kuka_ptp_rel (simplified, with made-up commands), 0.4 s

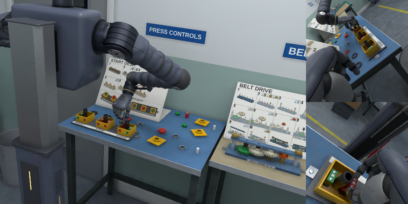R joints 53 34 -88 98 93 -91 -113, 319 -133 63, -3 0 -100, -100 7 3, 10, tips 18 30 124, 16 64 125, 7 45 63, -10 43 56, -22 42 51. L joints 31 72 -47 86 128 -81 -102, 398 359 171, -5 -26 -97, 16 95 -26, 19, tips 15 -23 125, 15 -70 125, 6 -43 74, -10 -41 66, -22 -39 59. Torso joints 789. Camera -843 -676 700, 88 30 -38, 36 -93 8

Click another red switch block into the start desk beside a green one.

R: PTP_REL {A1 -0.63, A2 -0.48, A3 -0.26, A4 -1.28, A5 -0.62, A6 0.51, A7 -0.85}
R: GRIP(0.0)
L: GRIP(19.2)
